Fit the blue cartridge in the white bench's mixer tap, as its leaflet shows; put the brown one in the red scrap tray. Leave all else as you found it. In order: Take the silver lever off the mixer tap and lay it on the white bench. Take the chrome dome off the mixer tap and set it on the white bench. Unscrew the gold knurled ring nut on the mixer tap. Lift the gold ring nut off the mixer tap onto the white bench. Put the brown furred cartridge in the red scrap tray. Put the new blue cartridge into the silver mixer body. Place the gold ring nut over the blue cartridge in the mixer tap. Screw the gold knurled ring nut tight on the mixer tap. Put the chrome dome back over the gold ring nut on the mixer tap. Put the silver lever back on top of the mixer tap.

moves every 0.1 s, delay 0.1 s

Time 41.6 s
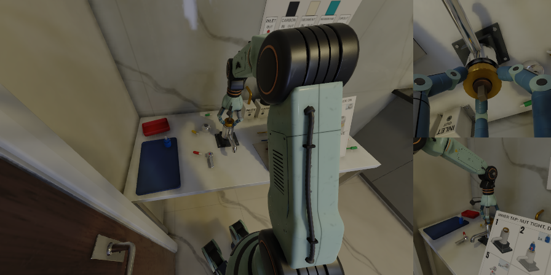C548 R530619388500600500422500563043t500471646i526515646m473514646e537522309

R500496500501448500500
R500496500501449500500
R499496500500449499500
R499496500500448499500
R499496500501448500500m540480472
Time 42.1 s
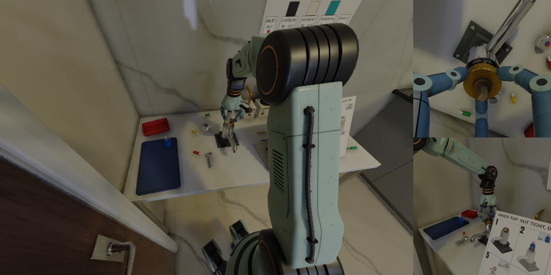C548 R530619388500600500404500471043t500471646i526515646m473514646e537522309

R500496500501451500500
R500496500500457500500
R500497499500465500500
R500499499500480500500
R500497499
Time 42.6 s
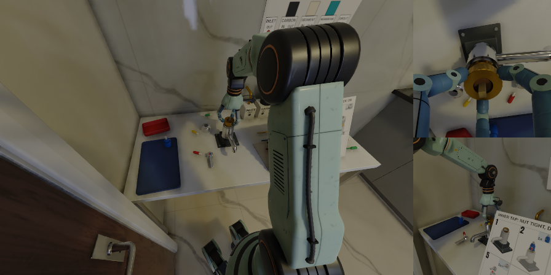C548 R530618388500600500453500411043t500472645i526515646m474516646e537521309

R500497499
hold
R500500500
hold
R500497500t500530484i460479472m539478472
R500483500
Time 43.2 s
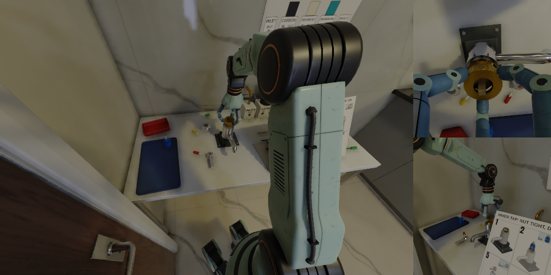C548 R530617388500600500455500411043t500472645i526515646m474516646e538521308

R497470499501500500500
R483471497506503501500
R468484494512506503500
R459508492518509507500
R456531491520511509500
